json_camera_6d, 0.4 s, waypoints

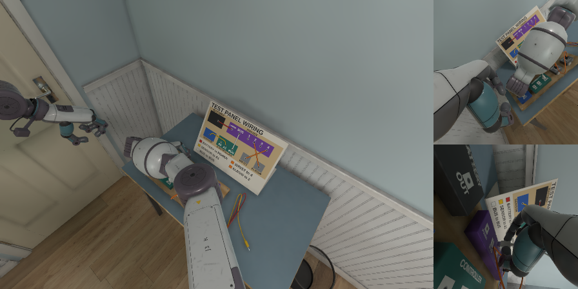R -145 94 969, 65 72 25, 62 -69 37, 3, tips 24 40 134, 28 70 136, 9 56 78. L -451 -23 721, -4 60 80, -77 49 -40, 10, tips 25 -37 133, 26 -80 135, 8 -54 93. Base. Camera 910, 3 -61 -80
{"right": {"position": [-0.145, 0.094, 0.969], "rotation": [-0.436, 0.089, 0.895, 0.621, -0.691, 0.371], "gripper": 0.003, "thumb": [0.024, 0.040, 0.134], "index": [0.028, 0.070, 0.136], "middle": [0.009, 0.056, 0.078]}, "left": {"position": [-0.451, -0.023, 0.721], "rotation": [0.631, 0.632, -0.449, -0.775, 0.487, -0.404], "gripper": 0.010, "thumb": [0.025, -0.037, 0.133], "index": [0.026, -0.080, 0.135], "middle": [0.008, -0.054, 0.093]}, "base": [0.000, 0.000, 0.000]}

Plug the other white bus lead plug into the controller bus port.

{"right": {"position": [-0.147, 0.092, 0.970], "rotation": [-0.434, 0.087, 0.897, 0.624, -0.688, 0.369], "gripper": 0.000, "thumb": [0.026, 0.050, 0.130], "index": [0.029, 0.060, 0.132], "middle": [0.009, 0.056, 0.078]}, "left": {"position": [-0.451, -0.023, 0.721], "rotation": [0.631, 0.632, -0.449, -0.774, 0.487, -0.404], "gripper": 0.010, "thumb": [0.025, -0.037, 0.133], "index": [0.026, -0.080, 0.135], "middle": [0.008, -0.054, 0.093]}, "base": [0.000, 0.000, 0.000]}
